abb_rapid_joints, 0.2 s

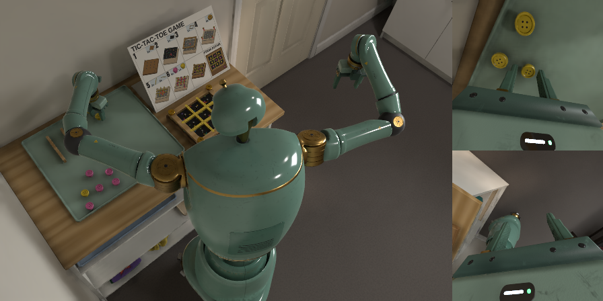R joints 82 88 -39 103 -155 160 -45, 405 -509 204, 0 0 -100, -17 -99 0, 75. L joints 109 62 -100 73 125 -100 4, 575 476 30, 0 0 -100, -61 -79 0, 40. Torso joints 191. Base. Camera -499 257 1386, 50 -17 -85, -23 -97 5
T_ROB_R: MoveAbsJ [82.3,88.1,-38.7,103.3,-154.9,160.4,-44.9], vmax, fine, tool0;
T_ROB_R: g_MoveTo 75.3;
T_ROB_L: MoveAbsJ [108.6,61.8,-100.2,73.3,124.6,-100.4,4.3], vmax, fine, tool0;
T_ROB_L: g_MoveTo 40.3;
Set_torso [190.5];
Set_base [0.0,0.0,0.0];

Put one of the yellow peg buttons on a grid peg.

T_ROB_L: MoveAbsJ [108.8,61.5,-100.1,73.1,124.8,-100.7,4.5], vmax, fine, tool0;
T_ROB_L: g_MoveTo 34.3;
Set_base [0.0,0.1,0.0];
